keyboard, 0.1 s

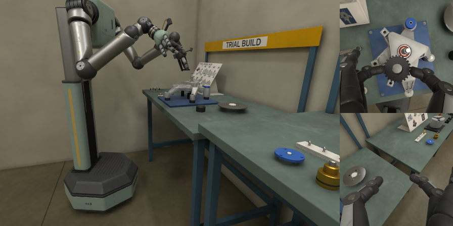R 46 -25 931, 74 54 -40, -48 1 -88, 54, tips 0 -37 145, 23 102 129, 0 35 146, -23 102 130. L 121 80 1434, 39 92 3, 7 0 -100, 46, tips 0 34 130, 23 -78 145, 0 -29 131, -23 -84 143. Base. Camera 1088, 0 28 96, 100 -1 0

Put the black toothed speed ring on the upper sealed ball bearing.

L> d7 f1 s3 x16
